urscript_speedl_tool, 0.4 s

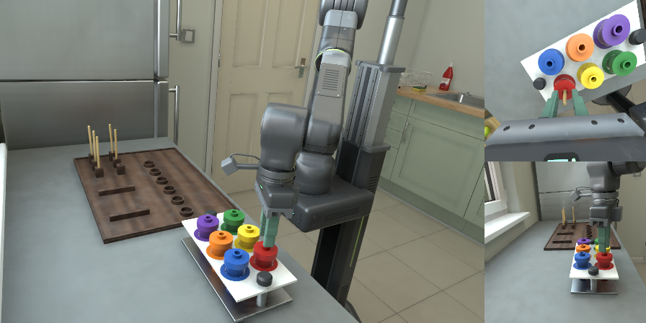R 87 400 592, 0 100 0, -15 0 99, 26. Base. Camera 523, 4 39 92, 100 -9 0

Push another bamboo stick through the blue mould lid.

speedl(in_tool([0.033, 0.041, -0.134, 0.00, 0.00, 0.00]), a=5)
rq_move(195)
set_base([0.000, 0.000, 0.000])
